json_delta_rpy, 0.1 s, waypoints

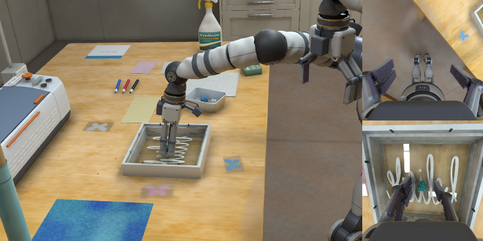R 509 -431 34, 17 -7 -98, -69 -72 -7, 52. L 343 -1 308, 0 0 -100, 0 -100 0, 120. Camera 1111 598 773, -47 -74 -48, -82 57 -8

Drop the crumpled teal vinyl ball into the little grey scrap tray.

{"right": {"position": {"x": 0.0, "y": -0.3, "z": 0.9}, "grip": 0.15}, "left": {"position": {"x": 0.0, "y": 0.1, "z": 0.0}}}
